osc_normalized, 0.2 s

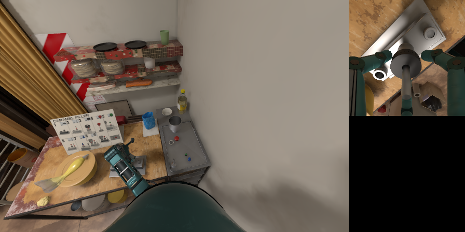R 408 315 970, 0 -1 -100, -92 -40 1, 59, tips 0 -38 152, 32 19 152, -33 19 152. Base. Head 0 48. Camera 109 0 1733, 67 0 -74, 0 -100 0

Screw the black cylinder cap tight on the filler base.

[0.003, -0.001, 0.005, 0.001, 0.006, 0.031, 0.35, 0.000, 0.017, 0.000, -0.011, -0.008, -0.005, 0.016, -0.011, 0.000, 0.000, 0.000, 0.000, 0.000, 0.000]
